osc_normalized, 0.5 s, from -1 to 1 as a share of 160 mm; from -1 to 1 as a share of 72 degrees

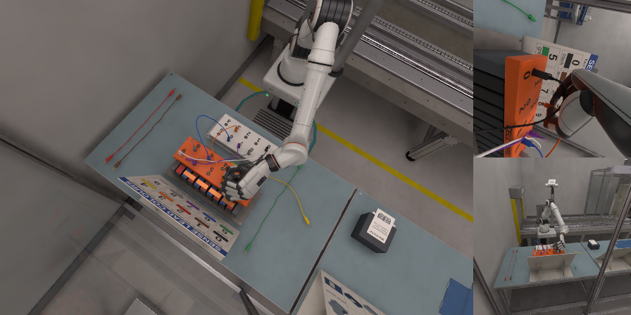R 730 16 173, 26 -86 -43, 95 31 -5, 0, tips 26 52 155, 26 78 157, 9 64 91, -14 60 82, -31 58 74. Base. Camera 943 160 1113, -32 -14 -94, -53 85 5

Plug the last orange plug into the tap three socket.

[-0.001, 0.001, -0.083, 0.000, 0.000, 0.000, 0.99, -0.006, 0.008, -0.004, 0.000, 0.000, 0.000, 0.000, 0.000, -0.010, 0.004, 0.009, -0.017, -0.002, 0.003, -0.006, 0.000, 0.000, 0.000]
